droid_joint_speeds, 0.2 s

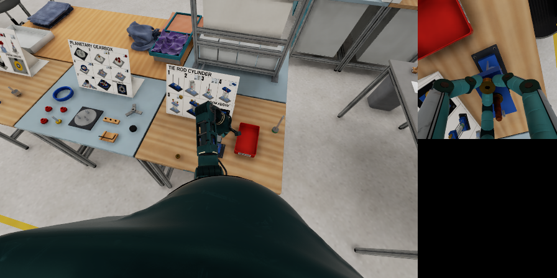R joints -15 25 74 -38 -85 -110, 546 57 958, 0 -1 -100, -56 83 -1, 19, tips 0 -18 151, 16 9 151, -15 9 151. Torso joints 842. Base. Camera 96 14 1720, 48 11 -87, 21 -98 0

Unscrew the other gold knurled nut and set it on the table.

[0.00, 0.00, 0.00, 0.00, 0.00, 0.00, 0.97, 0.000, -0.061, 0.032, 0.071, 0.042, 0.047, -0.080, 0.045, 0.055, 0.000, 0.000, 0.000, 0.00]
